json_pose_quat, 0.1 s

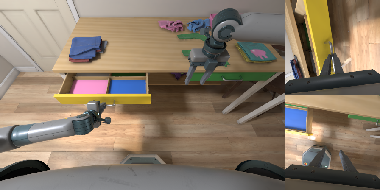R 496 -244 908, 0 0 -100, 1 -100 0, 60. L 487 239 684, 71 -2 -70, -70 0 -71, 12. Base. Head 0 57. Camera 125 -1 1366, 54 0 -84, 0 -100 0
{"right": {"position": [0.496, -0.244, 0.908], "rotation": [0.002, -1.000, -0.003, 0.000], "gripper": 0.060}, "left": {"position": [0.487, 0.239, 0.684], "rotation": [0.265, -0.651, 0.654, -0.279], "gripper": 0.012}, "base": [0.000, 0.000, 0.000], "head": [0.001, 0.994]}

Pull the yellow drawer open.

{"left": {"position": [0.484, 0.243, 0.685], "rotation": [0.269, -0.648, 0.658, -0.275], "gripper": 0.000}}
